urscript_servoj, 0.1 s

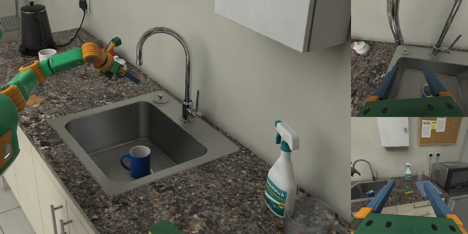R joints -2 51 94 129 -52 94 8, 245 -253 1245, 81 58 -7, 57 -81 -13, 80. L joints 113 106 -92 96 -132 78 47, 295 609 1083, 35 67 -65, 88 -48 -3, 64. Torso joints 822. Camera 811 -968 1859, -18 85 -49, 98 22 1
servoj([-0.0331, 0.8894, 1.6325, 2.2588, -0.9052, 1.6481, 0.1439]) # right
rq_move(0) # right
servoj([1.9699, 1.8566, -1.6041, 1.6814, -2.3014, 1.3611, 0.8140]) # left
rq_move(51) # left
set_torso([0.822])

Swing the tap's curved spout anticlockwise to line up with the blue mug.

servoj([-0.0333, 0.8866, 1.6315, 2.2612, -0.9065, 1.6485, 0.1427]) # right
servoj([2.0023, 1.7739, -1.4953, 1.4472, -2.2805, 1.3578, 0.6046]) # left
